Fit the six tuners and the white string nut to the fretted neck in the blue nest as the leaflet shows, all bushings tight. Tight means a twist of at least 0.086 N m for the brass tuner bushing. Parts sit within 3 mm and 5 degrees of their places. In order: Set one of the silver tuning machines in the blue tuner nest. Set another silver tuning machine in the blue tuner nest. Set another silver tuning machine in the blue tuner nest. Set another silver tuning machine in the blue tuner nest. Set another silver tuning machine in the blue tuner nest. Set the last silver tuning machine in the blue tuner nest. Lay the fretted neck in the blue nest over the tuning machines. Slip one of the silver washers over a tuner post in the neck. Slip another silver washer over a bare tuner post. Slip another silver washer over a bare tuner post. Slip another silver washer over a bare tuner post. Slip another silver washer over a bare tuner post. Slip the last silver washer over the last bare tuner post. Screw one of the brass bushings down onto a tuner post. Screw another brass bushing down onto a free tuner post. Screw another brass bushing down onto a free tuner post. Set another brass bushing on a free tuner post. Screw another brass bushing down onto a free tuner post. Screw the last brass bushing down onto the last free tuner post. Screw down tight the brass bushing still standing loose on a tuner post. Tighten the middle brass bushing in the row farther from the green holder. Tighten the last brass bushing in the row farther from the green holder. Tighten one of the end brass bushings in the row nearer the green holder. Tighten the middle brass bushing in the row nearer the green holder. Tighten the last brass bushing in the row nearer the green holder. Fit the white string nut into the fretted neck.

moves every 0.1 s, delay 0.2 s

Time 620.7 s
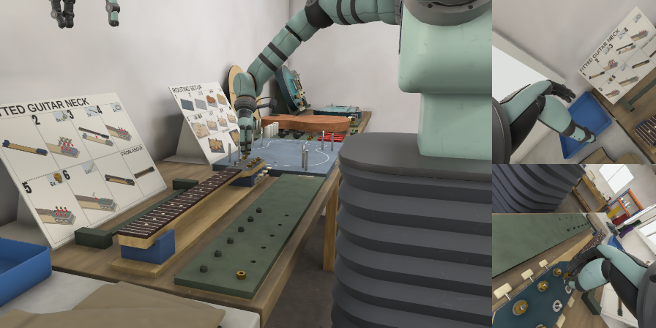C514 R499561536498600496489496401006t512530604i520548605m506549605e551468548 L443487408501600500594499467070t512502605i518420605m503419605e493456332

R494500512500498500500
R495500511501498500500
R497501507500498501500
R499501504500498501500
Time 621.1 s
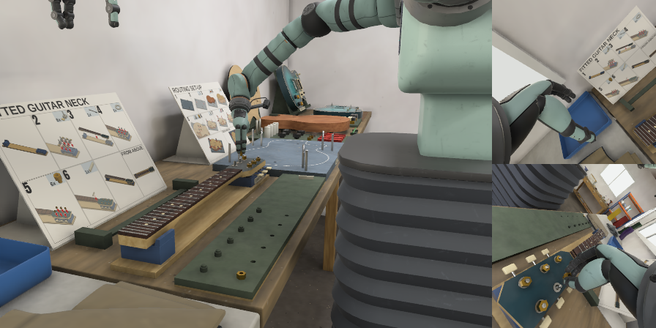C514 R496561542498600496492496400006t512530604i520548605m506549605e548473546 L443486409501600500594499467070t512502605i518420605m503419605e493456332

R500501502
R500500501501499500500
R501499500
R501499499500499500500
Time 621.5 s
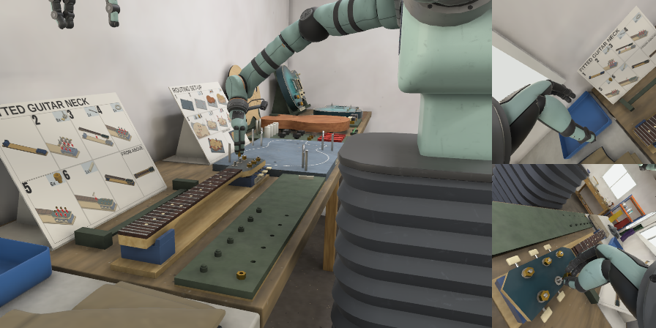C514 R495563543498600496494496400006t512530604i520548605m506549605e547475544 L443486409501600500594499467070t512502605i518420605m503419605e493456332

R501499499
hold
hold
hold
R502499500
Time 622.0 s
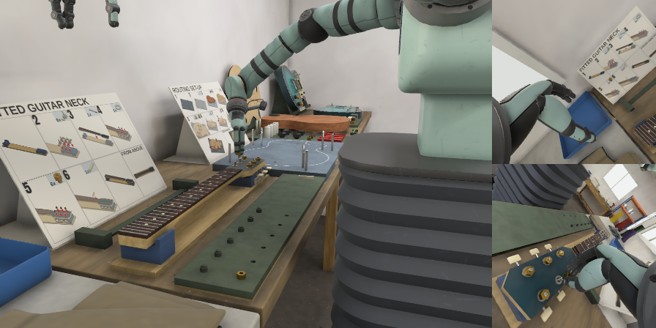C514 R495563543498600496495496400006t512530604i520548605m506549605e547475544 L443486409501600500594499467070t512502605i518420605m503419605e493456332

hold
R502500500500499500500
R502501500
R501501499500498500500
R501501499500495500500
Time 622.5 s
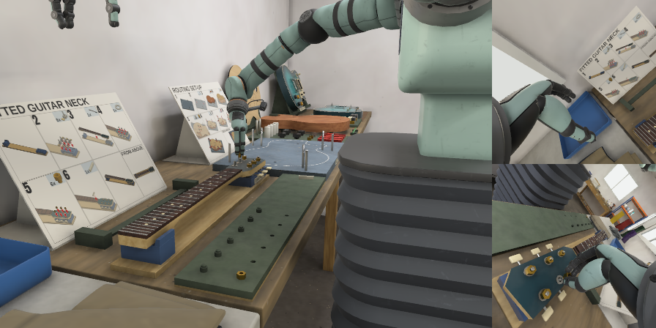C514 R495564544498600496496496400006t512530604i520548605m506549605e547476544 L443486409501600500594499467070t512502605i518420605m503419605e493456332

R501502499500493500500
R501502499500491500500t502509498i498494498m499496499
R501502499500489501500
R501502499500488501500
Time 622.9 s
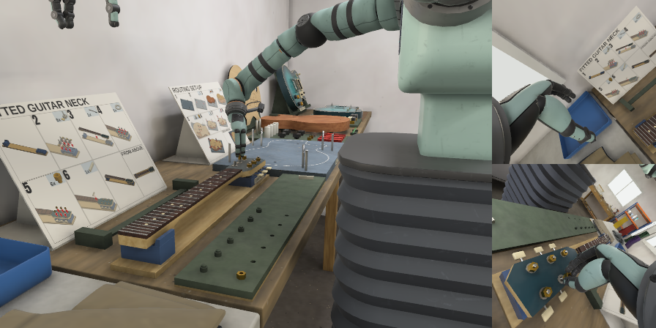C514 R495565544498600496507496400006t513530604i520548605m506549605e544480541 L443486409501600500594499467070t512502605i518420605m503419605e493456332

R501502499501488500500
R501501499501490500500
R501500499500494500500
R502499499500497500500
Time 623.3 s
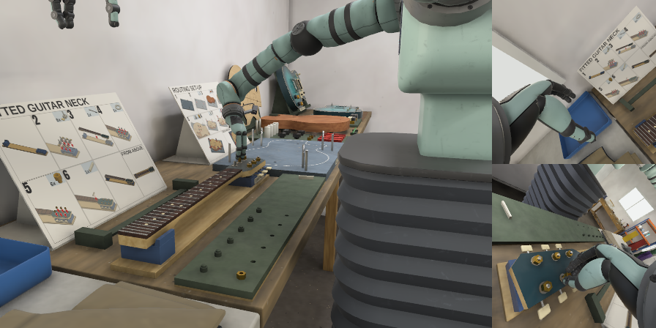C514 R495566544498600496524496403006t513530605i519549605m505549605e541485536 L443486409501600500594499467070t512502605i518420605m503419605e493456332

hold
hold
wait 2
Rt500509497i499494498
hold
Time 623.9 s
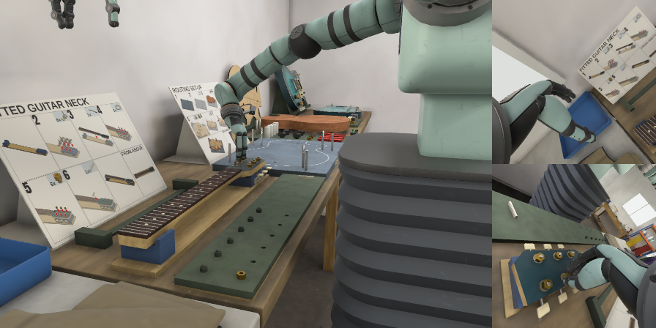C514 R495567544499600496526496404006t513530605i519549605m505548605e540486536 L443486409501600500594499467070t512502605i518420605m503419605e493456332

hold
R502498499500498500500
R502499498501496500500
R502500498502493500500
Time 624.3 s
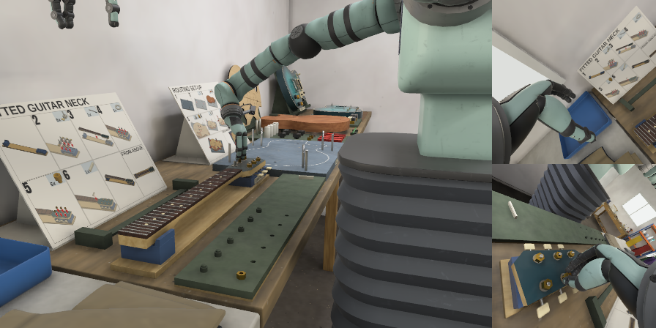C514 R495567543499600496528496404006t513530605i520548605m505549606e540486535 L443486408501600500594499467070t512502605i518420605m503419605e493456332

R502500499502490500500e495511491
R502500498502489499500e494515489
R502501498502489499500e493514487
R502500498501492500500
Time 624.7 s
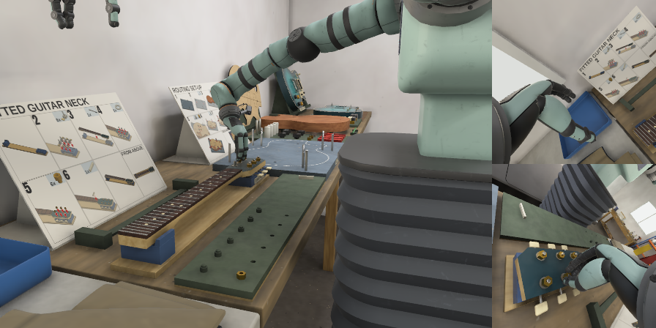C514 R495567543500600498541498409006t513530605i520548605m505549606e538490532 L443486409501600500594499467070t512502605i518420605m503419605e493456332

R502499498501495500500
R502499498501497500500
Rt499509497
hold
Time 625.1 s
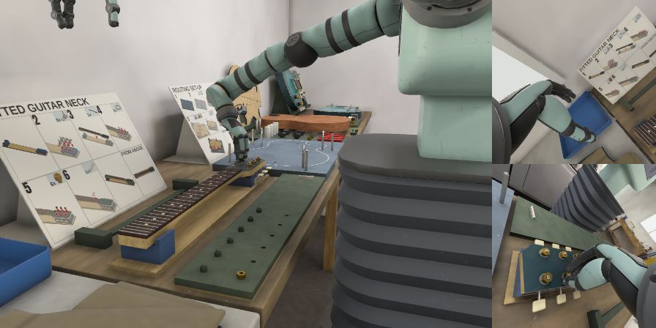C514 R495568543500600500549500413006t513530605i520548605m505548605e537492529 L443486408501600500594499467070t512502605i518420605m503419605e493456332

hold
R502499499500504500500t499505499i499497499m500498499
R502500499500508500500t501500500i500500501m500500501
R502501498500513500500t500501500i500499500m500499500
R502501498500517500500i500499500
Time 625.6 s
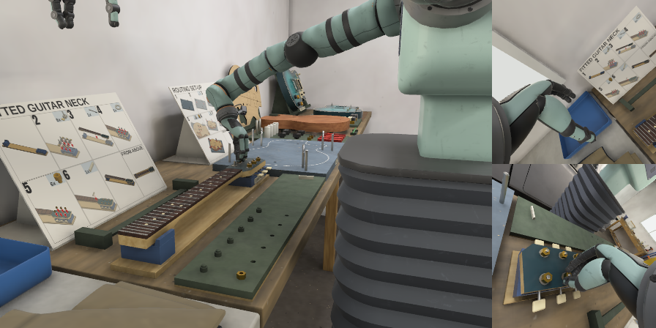C514 R495568543500600500545500411006t513530605i520548605m505548605e538491531 L443486408501600500594499467070t512502605i518420605m503419605e493457332

R502500499500521500500
R502499500500526500500
R502498499500535501500t501503499
R502498499500543501500
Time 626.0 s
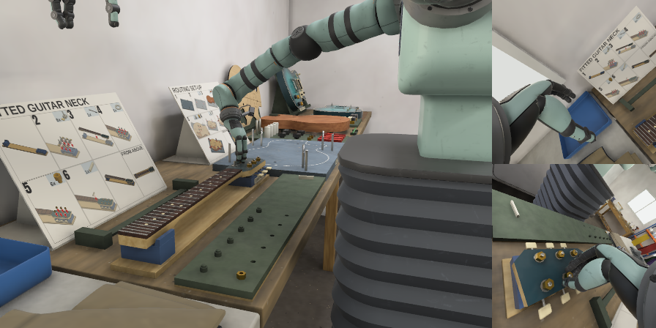C514 R495569543501600500518500402008t512528605i520549606m505548606e544485540 L443486409501600500594499467070t512502605i518420605m503419605e493457332

R501498500499547501500i500498500
R501497500499548501500e530481520
R502498500499548501500e525481515
R502498499500547501500i500499499
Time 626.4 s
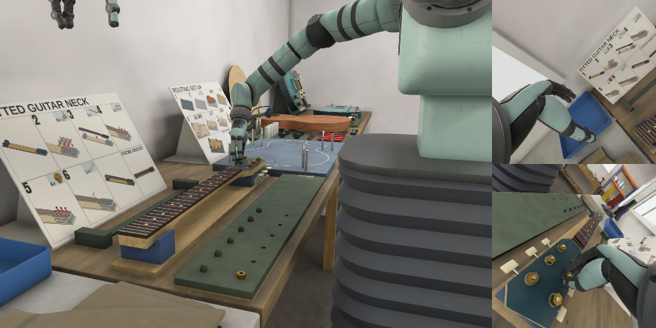C514 R495569543500600500454500411006t512529605i520548606m505548605e558475551 L443486409501600500594499467070t512502605i518420605m503419605e493456332

R501498499500547500500
R501498499500547500500
R501499500500548501500
R501499500500548501500t502503500i499499500
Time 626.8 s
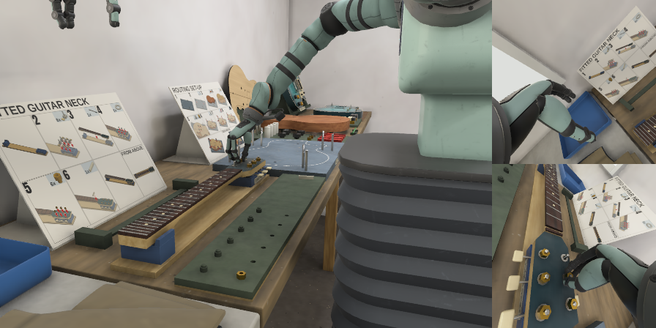C514 R494569543500600499406500465007t512529605i520547605m505549606e563467554 L443486409501600500594499467070t512502605i518420605m503419605e493456332

R501498499500547500500
R501498499501547499500m500498499e480500490
R501499499501547499500t502504499e482509491
R501499500501547499500
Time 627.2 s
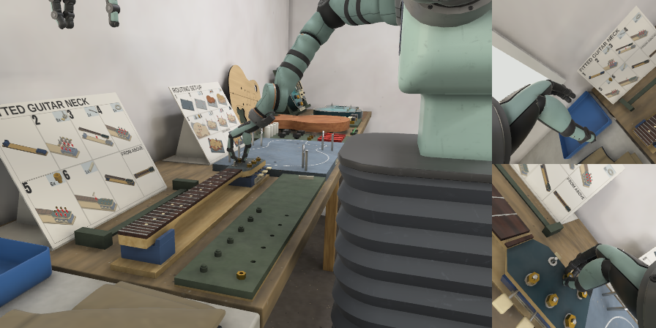C514 R494569544499600499411500545007t512529605i520548606m505549606e558465552 L443486409501600500594499467070t512502605i518420605m503419605e493457332

R501499499501547499500
R501499499501547500500i499497499
R501499499501548500500t502504499e471507478
R501499499500546499500e471506476
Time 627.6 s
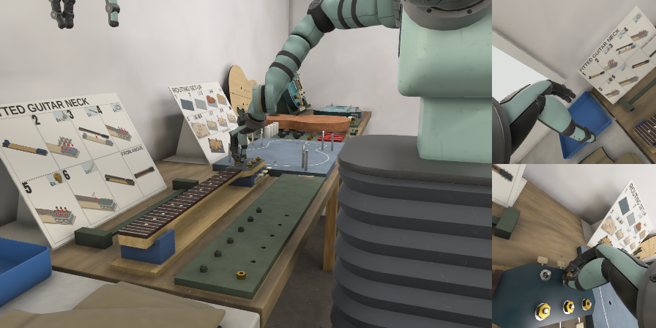C514 R495569544499600499455500589007t513529605i520549606m505548606e550470547 L443486409501600500594499467070t512502605i518420605m503419605e493457332

R501500497500538498500t502505499i500496499m500498499e471498473
R501500497500528499500t502505498i500495498e460481458
R500498499501516500500t501505498e469480464
R498497501t500501499i499497499m501500500e487494484
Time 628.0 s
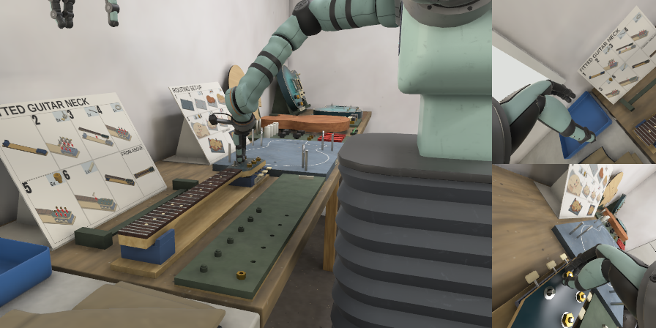C514 R496569543500600499517501599005t514530605i520549606m505547605e536467534 L443486409501600500594499467070t512502605i518420605m503419605e493456332

R499498501m500501500e496500495
hold
Rt500500501m500501501
Rt500496501i499502500m500505501
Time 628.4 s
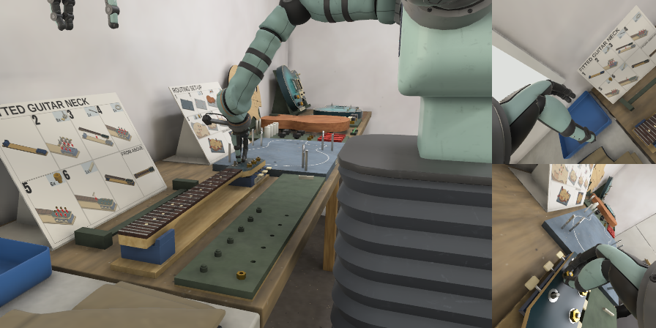C514 R495569544500600500526500597004t513531604i520548605m505547605e533465530 L443486408501600500594499467070t512502605i518420605m503419605e493457332

Rt501491500i500508499m500511500
Rt501490499i500510499m500509500
Rt501493500i500507500m500505500
Rt500498500i500503501
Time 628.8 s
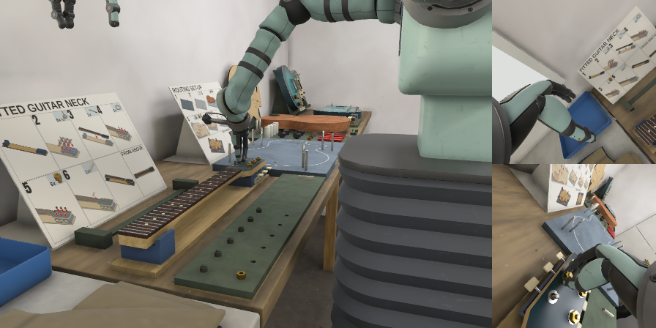C514 R495569544500600501526500597014t513526605i519551605m505554605e533465530 L443486408501600500594499467070t512502605i518420605m503419605e493457332

Rm500499500
R501499500500499500500
R501499500500492500500e505502506
R502499500500485500500e511503514
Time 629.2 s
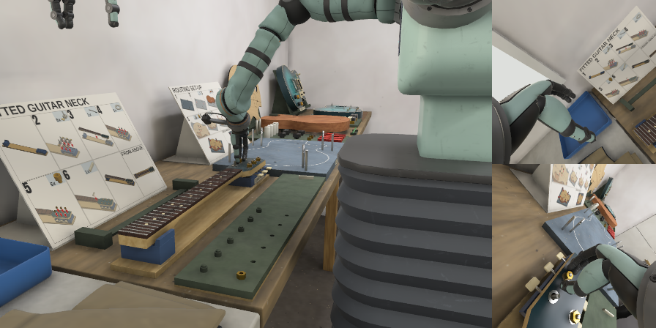C514 R495569544500600501525500597022t513522605i519556605m505556605e533465530 L443486408501600500594499467070t512502605i518420605m503419605e493457332

R502499500500479500500e516504519
R502500500499473500500e521508524
R501498500499464501500e534512533
R501499500500456501500e541514535
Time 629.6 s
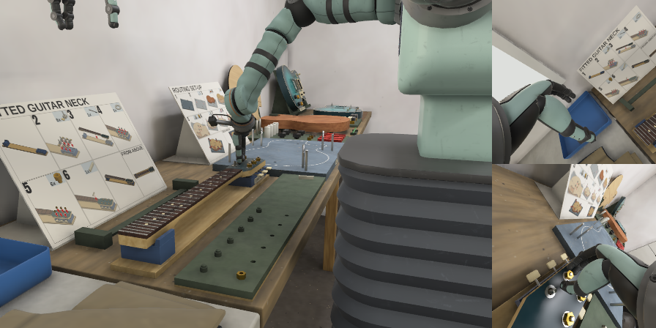C514 R495569544500600500493500600022t513522605i519556605m505556605e539466538 L443486408501600500594499467070t512502605i518420605m503419605e493456332

R501498501500453502500
R502499501499452501500
R501498500499451501500
R501498499499451501500e520493511
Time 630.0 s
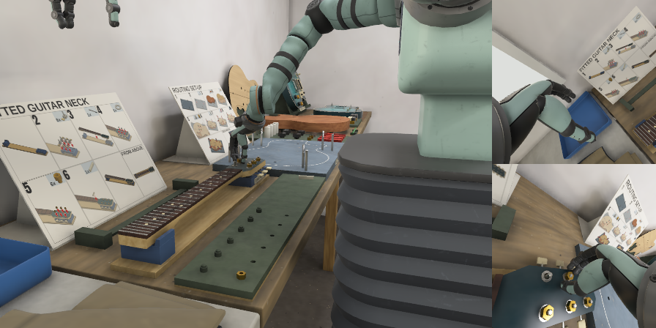C514 R495569544500600500431500572022t513522605i520556605m505556605e555469550 L443486409501600500594499467070t512502605i518420605m503419605e493456332

R501499500500451500500
R501499500500451500500
R501498500499451501500
R502498500499452500500
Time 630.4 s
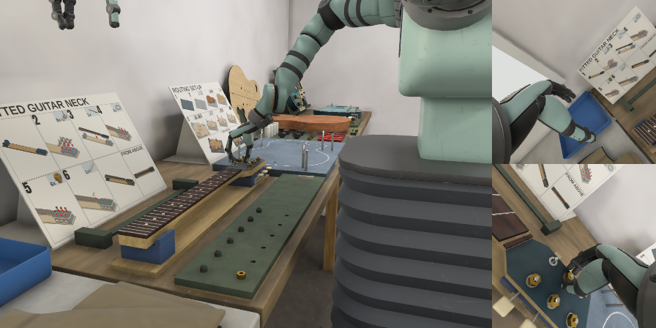C514 R494569543500600501400500505022t513522605i520556605m505556605e562466554 L443486409501600500594499467070t512502605i518420605m503419605e493457332

R502498500499452500500
R501499500499452500500e492519496
R501498500500452500500
R501498500500451499500
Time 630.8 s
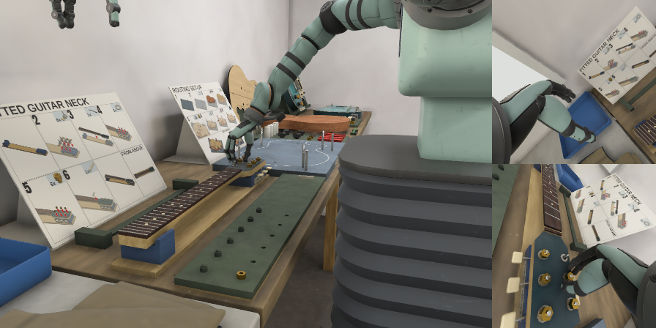C514 R495569543499600500423499436022t513522605i520556605m505556605e562471554 L443486409501600500594499467070t512502605i518420605m503419605e493457332

R500498499500451499500
R500498499500452500500
R501498499500452500500
R501498498500453499500
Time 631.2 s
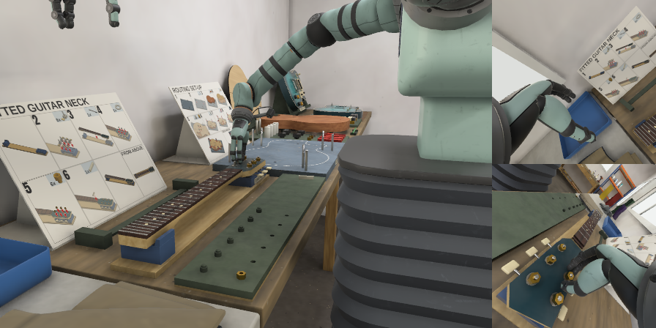C514 R495569543499600500487500401022t513522605i519556605m505556605e550480546 L443486409501600500594499467070t512502605i518420605m503419605e493457332

R500498498500461499500t499501500e468531457
R500498497500471499500e478532460
R500498496501484500500e489522474
Re496509489
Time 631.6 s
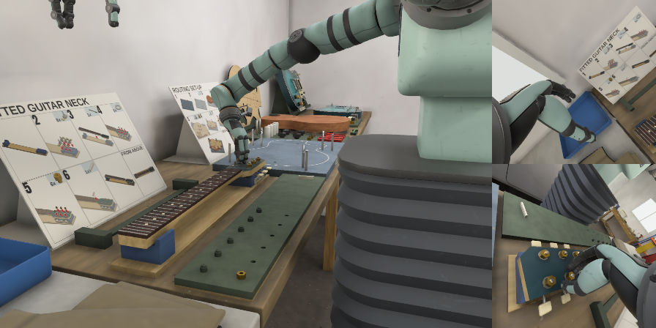C514 R495569544500600499545499410021t513522604i519556605m505556605e537493530 L443486408501600500594499467070t512502605i518420605m503419605e493457332

R503498498500499500500
Rt500503500i501497500m500497500
Rt500505500i501495500m500495500
Ri500495500
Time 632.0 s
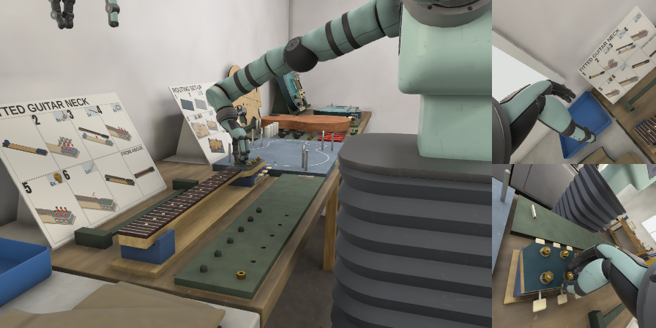C514 R495569543500600500549500413020t512523604i520556605m505555605e537495527 L443486408501600500594499467070t512502605i518420605m503419605e493456332

Rt500505500i500495500m500495500
Rt500505500i500496500m500496500
Rt500504499i500498499m500498499
Rt501508497i499496498m500496498
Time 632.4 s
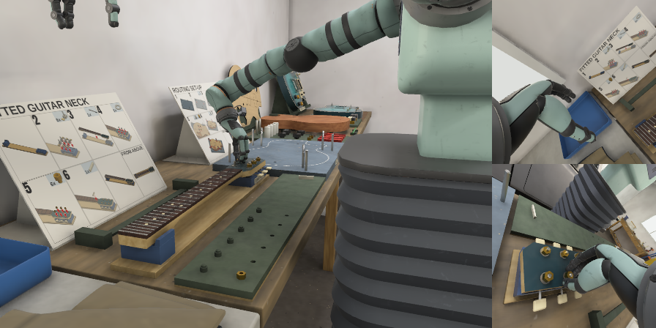C514 R495569543500600500549500413009t513528605i520550606m505550605e537495527 L443486408501600500594499467070t512502605i518420605m503419605e493456332

Rt501510497i499495498m500495498
Rt501507498i499496499m500496499
Rt500506498
hold
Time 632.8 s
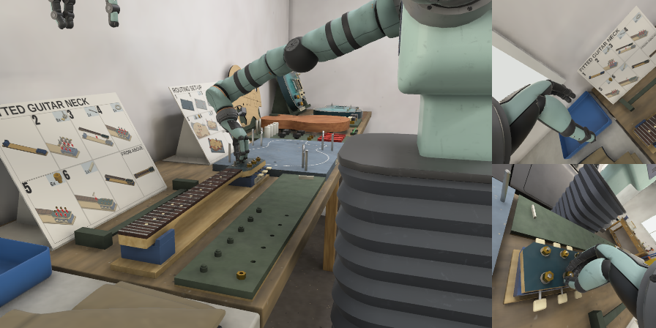C514 R495569543500600500549500413004t513531604i520548605m505548605e537495527 L443486409501600500594499467070t512502605i518420605m503419605e493456332

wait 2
R503498499500511500500
R503498499500525500500
R502498499500537500500t501506498
R502497499500546500500t501507498
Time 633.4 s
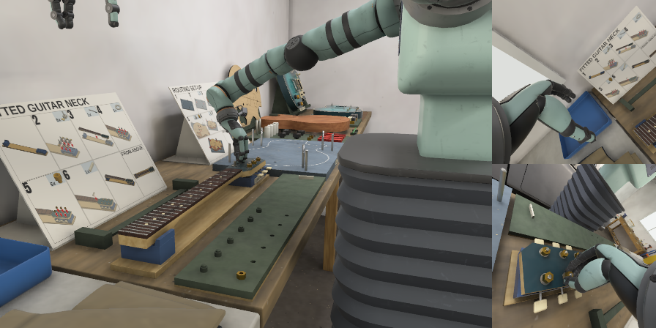C514 R495569543501600500537500407003t513532604i520547604m505547605e540489535 L443486408501600500594499467070t512502605i518420605m503419605e493456332

R502497499499550501500e537475535
R502497499499551501500i500498499
R501497499500551501500i500497499
R501497498500551501500
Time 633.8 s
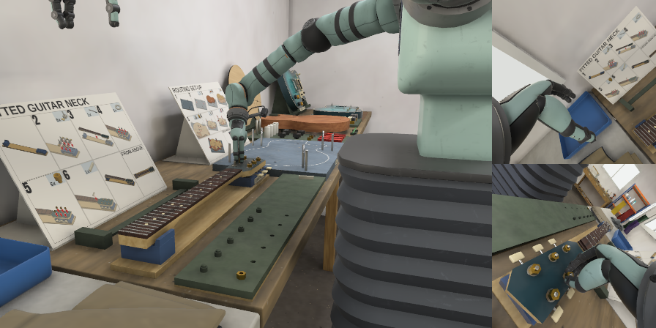C514 R495569543501600500469500405001t512533603i520546604m505546604e555478550 L443486409501600500594499467070t512502605i518420605m503419605e493457332

R501497498499551501500i499497499
R500498499499550501500m500498499
R500498498500550501500
R500497498500551501500
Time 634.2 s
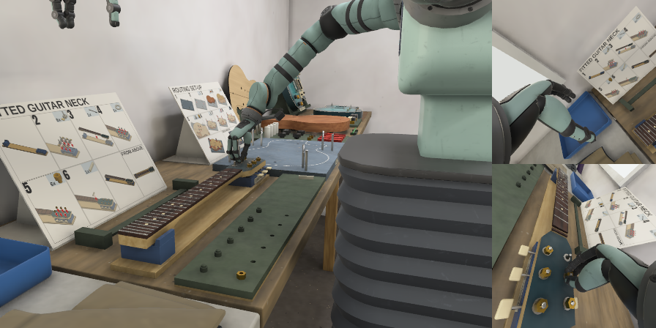C514 R495569543500600499411500454000t512533603i520546604m505546604e564469555 L443486409501600500594499467070t512502605i518420605m503419605e493457332

R500497499500551500500t503507498
R500498499500550500500e486501493
R501498499501550499500
R501498499501551499500e482512490
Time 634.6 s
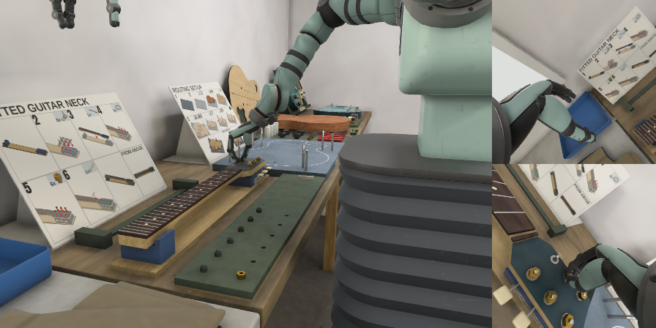C514 R494569544499600499404499529001t512532604i520545604m505546604e558465552 L443486409501600500594499467070t512502605i518420605m503419605e493457332

R500498499501551500500e480515488
R500498499501550500500e475513483
R500498499501550499500e472510479
R500498499500548499500e472508478
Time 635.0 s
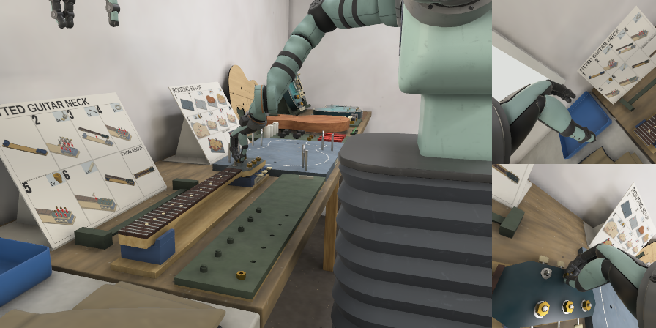C514 R495569544499600499452500588001t512533604i520546604m505546604e550470547 L443486408501600500594499467070t512502605i518420605m503419605e493456332

R501499499500537499500e478505481
R501500498500525499500e470488471
R501499500501519500500e466476463
R501498501501511500500t501505498i500498500e479487476
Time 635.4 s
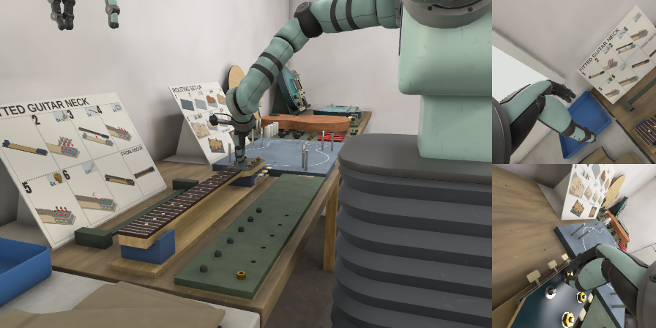C514 R495569544500600499512501599000t513533604i520546604m505546604e539469537 L443486408501600500594499467070t512502605i518420605m503419605e493456332

Rt502507498
Rt501504499i499499500m500499500
R501498501i499498500m500498500
Rt501503499i499499500
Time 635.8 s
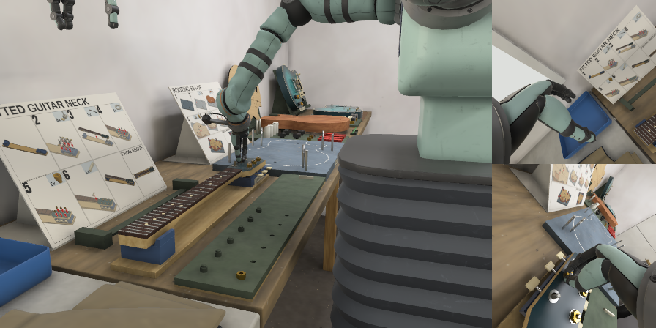C514 R495569544499600500526500597000t513533604i520546605m505547604e534466531 L443487408501600500594499467070t512502605i518420605m503419605e493457332

Rt501502499m500499500
R500499501
hold
Rt501502500i500501500m500501500
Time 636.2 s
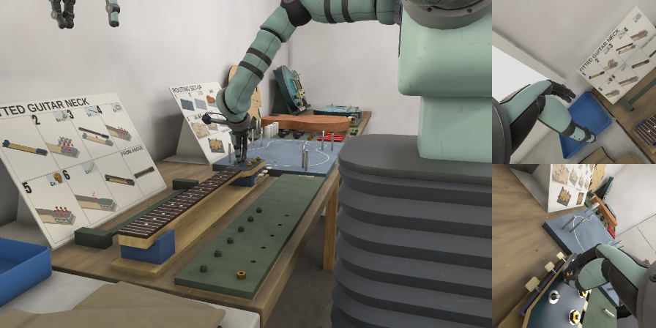C514 R495569544500600500525500597002t513532604i519546605m505546605e533466531 L443486408501600500594499467070t512502605i518420605m503419605e493457332

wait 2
Rt501502499
Rt500501500
Rt500499500
Rt500498500i500501500m500501500
Rt500498500i500503500m500502500
Rt500497500i500504500m500503500
Rt500494500i500508500m500508500
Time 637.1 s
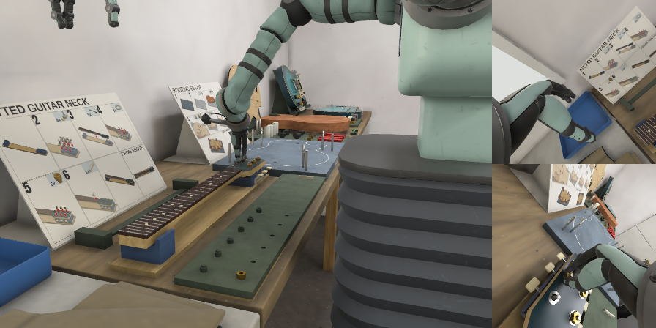C514 R495569544500600500525500597005t512530604i519547605m505548605e533466531 L443486408501600500594499467070t512502605i518420605m503419605e493457332

Rt501494500m500509500
Rm500508500
Rm500503500
R501499500500497500500i501501500
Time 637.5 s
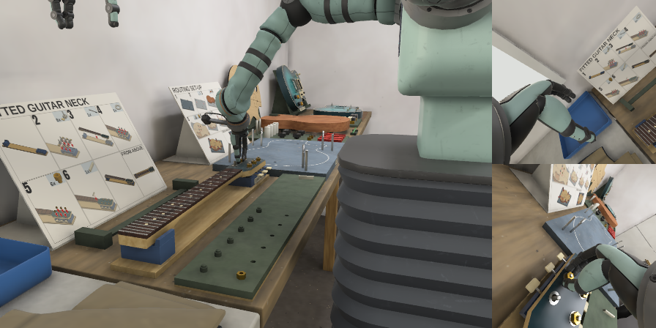C514 R495569544500600500525500597018t512525604i519554605m505555605e533466531 L443486408501600500594499467070t512502605i518420605m503419605e493457332

R502499500500487500500t500499500e510504512
R502499500500475500500m500500501e523509526
R502500501500462500500e534514535
R502499502500453501500e537510534
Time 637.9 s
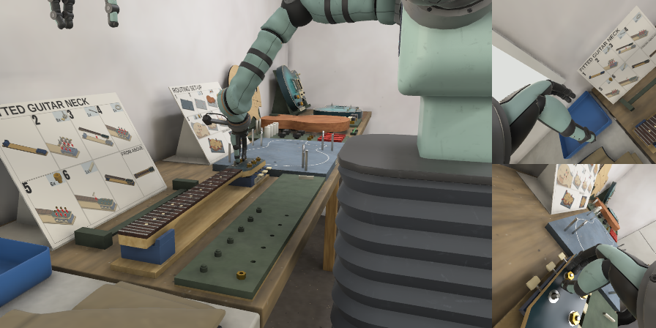C514 R495569544500600500512500599021t513523604i520556605m505557605e538467536 L443486408501600500594499467070t512502605i518420605m503419605e493456332

R501498502500450502500e534500527
R501498500499450501500e530495521
R501499499499450500500e527495517
R501499499500449501500e525495514
